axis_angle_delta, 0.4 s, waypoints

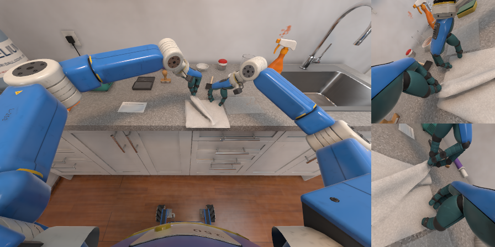R 628 -155 925, 0 0 -100, 68 74 0, 35, tips 15 22 124, 21 71 125, 4 72 125. L 626 -39 980, 2 -3 -100, -73 68 -3, 0, tips 13 -45 123, 21 -44 123, 4 -51 127. Base. Head 0 49. Camera 132 -1 1324, 66 0 -75, 0 -100 0

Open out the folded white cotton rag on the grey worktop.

right position: 0.0 0.0 -0.3; gripper: 2.1; thumb: 0.0 0.8 0.0; index: 0.0 -0.7 0.0; middle: 0.0 -0.7 0.0
left position: 0.0 0.0 0.0; thumb: 0.6 -2.6 -1.3; index: -0.3 1.4 -0.8; middle: 0.0 1.4 -0.8
